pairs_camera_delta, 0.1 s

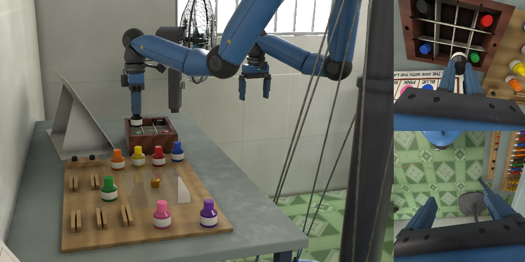R 222 -136 1745, -1 96 29, -92 10 -37, 94. L -199 -71 1481, -1 96 29, 21 29 -93, 20. Base. Camera 496, 1 -96 -29

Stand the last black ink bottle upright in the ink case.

R: position x=+0 y=+0 z=+0 | L: position x=+1 y=+2 z=+1 grip=-20 | base forward=+0 left=+0 turn_left=+0.0
